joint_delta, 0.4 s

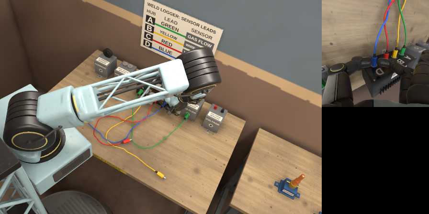R joints 36 68 31 96 2 32 -124, 713 -12 66, -1 53 -85, -20 83 52, 13, tips 0 -20 157, 30 123 158, 0 16 160, -30 126 155. Torso joints 717. Base. Camera -102 -538 1227, 53 35 -77, 67 -73 13

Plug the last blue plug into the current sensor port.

R451414472619441438501514t500494500i500501499m500508500r500499501 B500500500
